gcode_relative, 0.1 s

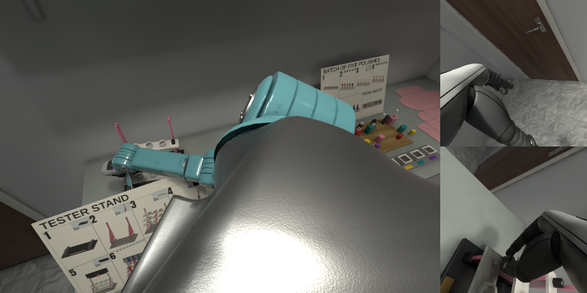R 527 -351 93, 9 -34 -94, 97 25 0, 2, tips 15 34 124, 16 58 125, 6 44 66. L 443 237 551, 0 0 -100, -100 0 0, 96, tips 15 12 123, 21 -106 124, 4 -106 125. Base. Head -71 50. Camera 47 -71 750, 21 -61 -76, -95 -32 0

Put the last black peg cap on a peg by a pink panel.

T1 G91 G1 X0.0 Y0.0 Z0.0 A0.0 B0.0 C0.0 S0.0
